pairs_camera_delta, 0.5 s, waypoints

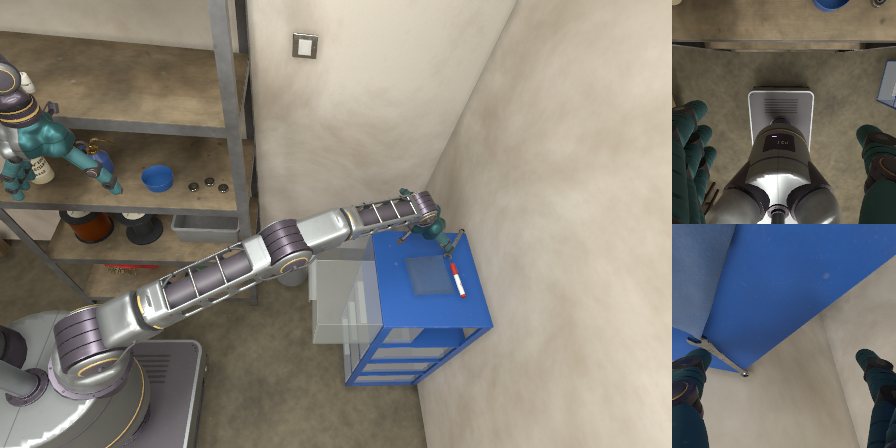R 347 14 1432, 27 19 94, -65 -69 32, 202, tips 0 -120 232, 37 164 206, 0 117 235, -37 164 206. L -742 -109 1031, -13 58 81, 99 4 13, 202, tips 0 120 232, 37 -117 234, 0 -117 234, -37 -117 234. Camera 2049, 13 -58 -81

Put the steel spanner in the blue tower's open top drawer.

R: position x=-1 y=+2 z=+3 rotation rx=+0.2 ry=+0.4 rz=-0.1 thumb thumb_x=+0 thumb_y=-1 thumb_z=+0 index index_x=+0 index_y=+0 index_z=+0 middle middle_x=+0 middle_y=+0 middle_z=+0 ring ring_x=+0 ring_y=+0 ring_z=+0 | L: position x=-1 y=+0 z=-1
